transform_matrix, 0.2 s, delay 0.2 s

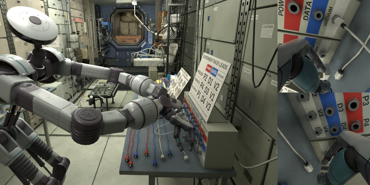R 943 -196 69, 2 -65 -76, 100 4 -1, 11, tips 21 36 153, 23 81 155, 8 54 93. L 935 257 67, -2 64 -77, -100 -1 1, 11, tips 21 -36 153, 23 -81 155, 8 -54 93. Base. Camera 745 -1047 653, -5 95 -32, 100 5 -1
right matrix: -0.035 0.999 0.023 0.943 0.762 0.042 -0.646 -0.196 -0.646 -0.005 -0.763 0.069; gripper: 0.011; thumb: 0.021 0.036 0.153; index: 0.023 0.081 0.155; middle: 0.008 0.054 0.093
left matrix: 0.001 -1.000 -0.016 0.935 -0.766 -0.011 0.643 0.257 -0.643 0.012 -0.765 0.067; gripper: 0.011; thumb: 0.021 -0.036 0.153; index: 0.023 -0.081 0.155; middle: 0.008 -0.054 0.093
base: 0.000 0.000 0.000

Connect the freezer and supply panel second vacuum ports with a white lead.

right matrix: -0.035 0.999 0.028 0.945 0.763 0.045 -0.645 -0.196 -0.645 -0.001 -0.764 0.058; gripper: 0.012; thumb: 0.021 0.035 0.153; index: 0.023 0.082 0.155; middle: 0.008 0.055 0.093
left matrix: 0.007 -1.000 -0.005 0.936 -0.767 -0.008 0.641 0.256 -0.641 0.000 -0.767 0.057; gripper: 0.012; thumb: 0.022 -0.035 0.153; index: 0.023 -0.082 0.155; middle: 0.009 -0.055 0.092
